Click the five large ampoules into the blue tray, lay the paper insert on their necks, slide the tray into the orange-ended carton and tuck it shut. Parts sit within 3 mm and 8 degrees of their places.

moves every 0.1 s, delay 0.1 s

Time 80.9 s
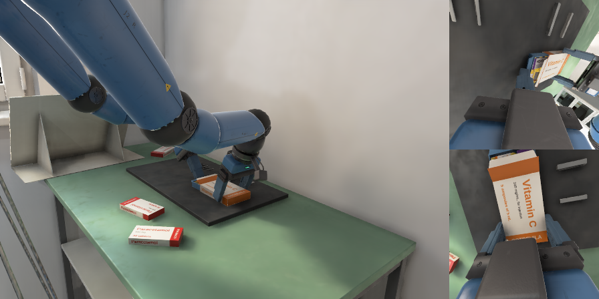C516 R508602468476593529578500563083e480532385 L486601495541576449548435441000e415533465

R501497500506500504500 L514493482495500496500
R501496499507500505500 L512491484496500497500
R500496498508500506500 L510490486497500497500
R500496499508500506500 L509490488497499498500
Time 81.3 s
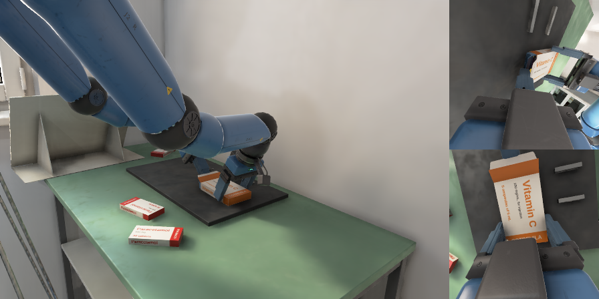C516 R509601468470588537578500563083e481533383 L493598487545570445544429445000e416534462

R500497499506500505500 L507493490498500499500
R501498500504500503500 L505496493498500499500
R500498501 L503499495498500499500
L501500497499500499500
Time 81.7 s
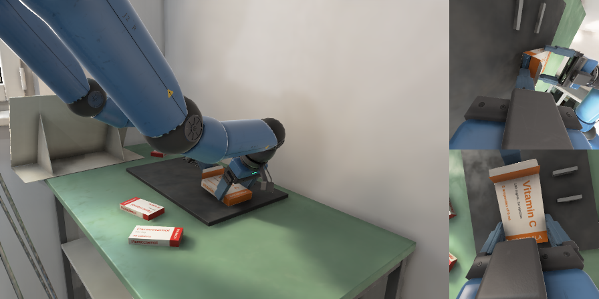C516 R509600467465583543578500563083e482534380 L495596484546568443543426448000e417535460

R499497501503500502500 L499496500501500500500
R499496501507500505500 L495489504504500503500
R500496499510500507500 L493481508507500505500
R501495497512500509500 L492473510509500506500
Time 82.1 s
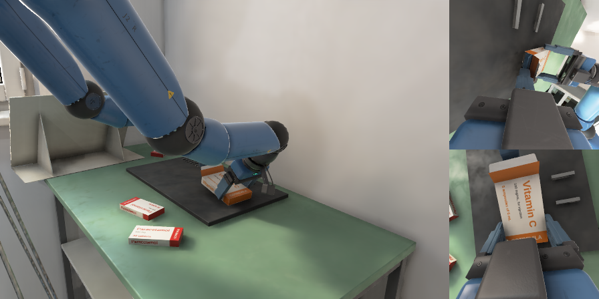C516 R509599467461578548578500563083e483534379 L494592486544571445545430445000e416536459

R503494496514500511500 L496470504509500507500
R503494496515500511500 L505468494508500506500
R503495496515500511500 L512468485507501506500
R503495496515500511500 L516471478508501507500
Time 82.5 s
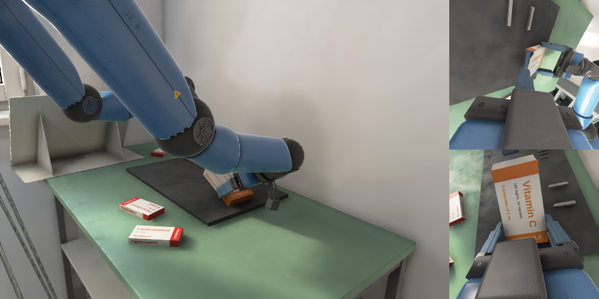C516 R510597466449559563577500563083e487534376 L494579485537582456552442437000e415538456

R503496496511500509500 L515478480506500505500
R502497497506500505500 L510488488503500502500
L504496495
hold
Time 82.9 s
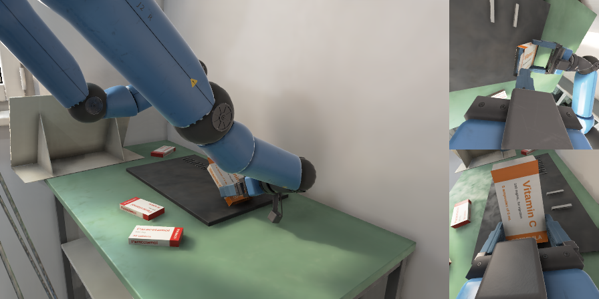C516 R512596464443543570578500563083e494528378 L500571479531587462555451433000e420537452

hold
hold
hold
hold
